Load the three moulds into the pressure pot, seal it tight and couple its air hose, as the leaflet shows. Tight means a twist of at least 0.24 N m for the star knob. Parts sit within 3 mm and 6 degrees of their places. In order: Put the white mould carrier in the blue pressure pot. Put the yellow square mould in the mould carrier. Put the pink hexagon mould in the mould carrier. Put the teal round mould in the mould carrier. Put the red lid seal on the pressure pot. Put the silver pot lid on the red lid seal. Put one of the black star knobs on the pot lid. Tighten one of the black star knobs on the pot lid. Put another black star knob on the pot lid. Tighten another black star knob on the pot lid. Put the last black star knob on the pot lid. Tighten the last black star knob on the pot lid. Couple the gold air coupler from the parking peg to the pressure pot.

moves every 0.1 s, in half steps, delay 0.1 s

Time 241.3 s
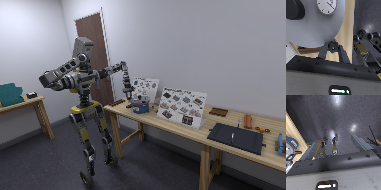C519 R406569486500600500435500424110e341545488 L452641630500600500411500454041e438558695

hold
hold
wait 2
L500502500500484500500
L500502500500454500500
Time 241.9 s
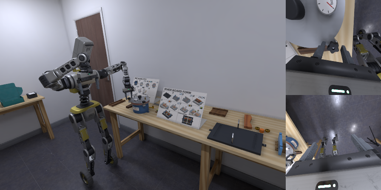C519 R406569486500600500435500424110e341545488 L452641630500600500413500450050e438558695

L500500500500428500500
L500500500500410500500
L500500500500400500500
L500500500500396500500
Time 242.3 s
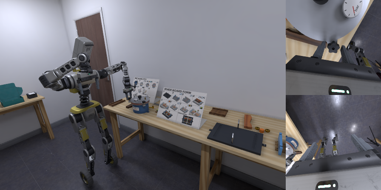C519 R406569486500600500435500424110e341545488 L452641630500600500460500408050e438558695

L500500500500396500500
L500500500500396500500
L500500500500396500500
L500500500500396500500
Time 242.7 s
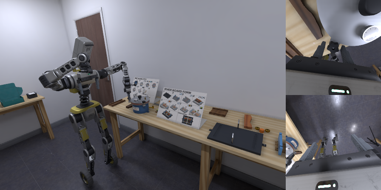C519 R406569486500600500435500424110e341545488 L452641630500600500537500407050e438558695

L500500500500396500500
L498500501500396500500
L498500501500396500500
L500500500500396500500
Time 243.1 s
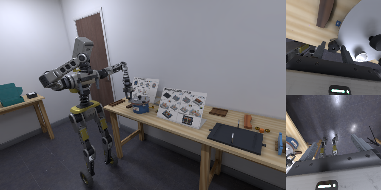C519 R406569486500600500435500424110e341545488 L452641630500600500592500461050e438558695

L502500499500396500500
L500498500500396500500
L500498500500396500500
L500500500500396500500
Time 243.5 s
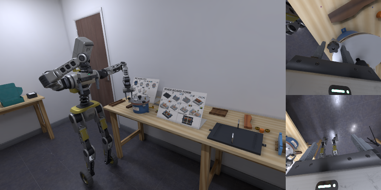C519 R407569486500600500435500424110e341545488 L453641631500600500596500528050e438559695

L500502500500396500500
L500500500500396500500
L500500500500398500500
L501500502500398500500
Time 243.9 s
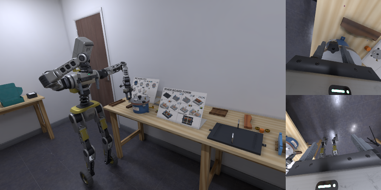C519 R406569486500600500435500424110e341545488 L453641631500600500548500588050e438559696

L501500502500396500500
L500500500500396500500
L499500498500396500500
L499500498500396500500
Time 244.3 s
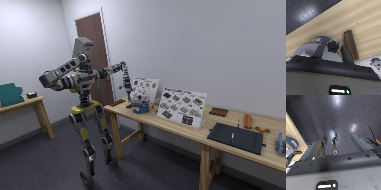C519 R406569486500600500435500424110e341545488 L453641631500600500463500593050e437558696

L500500500500396500500
L500500500500396500500
L500500500500404500500
L500500500501416502500
